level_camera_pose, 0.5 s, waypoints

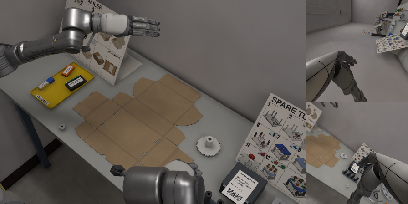R 44 816 403, 0 100 0, 65 0 76, 104, tips 9 -10 133, 25 112 135, 7 113 135, -11 113 131. L -35 790 976, 73 53 43, -68 51 53, 104, tips 9 10 133, 25 -112 135, 6 -113 135, -11 -113 131. Base. Camera 1202, 0 76 65, 100 0 0
R511704351500600500565500576104t500500500i500500500m500500500r500500500 L491698494573553543432551553104t500500500i500500500m500500500r500500500 B500500500

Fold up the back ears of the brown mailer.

L465738503535593513410529532104
